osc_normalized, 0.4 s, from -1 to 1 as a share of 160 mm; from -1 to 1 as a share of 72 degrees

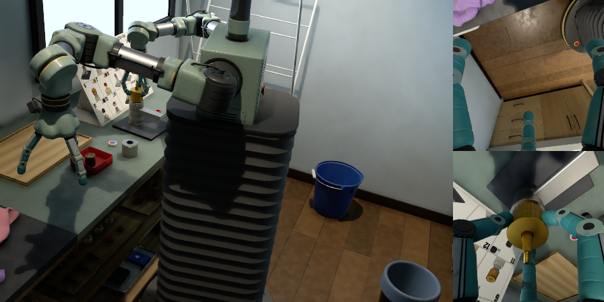R 430 -372 951, 0 0 -100, -2 100 0, 43, tips 0 -30 146, 26 12 145, -25 16 145. L 347 492 1138, 0 0 -100, 0 -100 0, 142, tips 0 82 147, 71 -41 147, -71 -41 147. Base. Camera -110 1422 1786, 7 -86 -50, -98 -15 11

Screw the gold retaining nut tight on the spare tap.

[0.002, -0.003, 0.000, -0.001, -0.001, -0.028, 0.60, 0.000, 0.000, 0.000, -0.005, 0.008, 0.005, -0.004, -0.007, 0.000, 0.000, 0.000, 0.000, 0.000, 0.000, 0.000, -1.00, 0.000, 0.000, 0.000, 0.000, 0.000, 0.000, 0.000, 0.000, 0.000, 0.000, 0.000, 0.000]
